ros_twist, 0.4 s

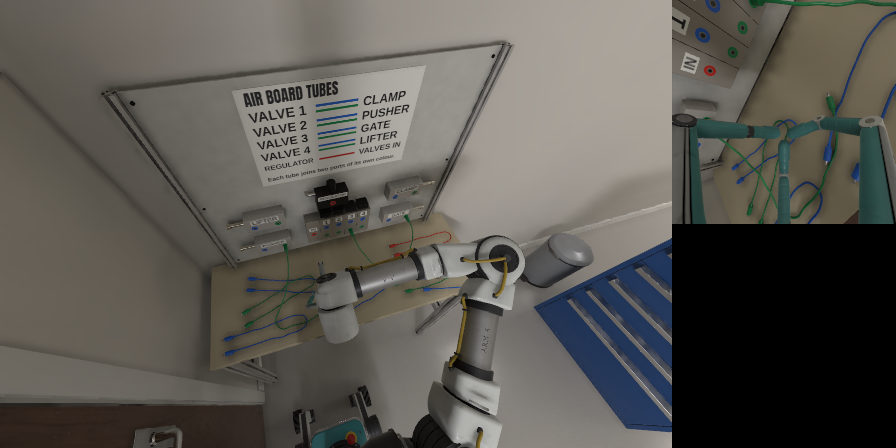R 549 -77 87, 66 -1 -75, -75 1 -66, 11, tips 0 -12 167, 10 6 167, -10 6 167. Base. Head -16 53. Camera 216 -26 867, 57 -17 -80, -28 -96 0

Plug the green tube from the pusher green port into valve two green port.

twist: {linear: {x: -0.056, y: -0.094, z: -0.066}, angular: {x: 0.01, y: 0.22, z: 0.00}}
gripper: {position: 0.012}
thumb: {thumb_x: 0.000, thumb_y: 0.000, thumb_z: 0.000}
index: {index_x: 0.000, index_y: 0.000, index_z: 0.000}
middle: {middle_x: 0.000, middle_y: 0.000, middle_z: 0.000}
cmd_vel: {linear: {x: 0.000, y: 0.000}, angular: {z: 0.000}}
head: {pan: 0.00, tilt: 0.00}
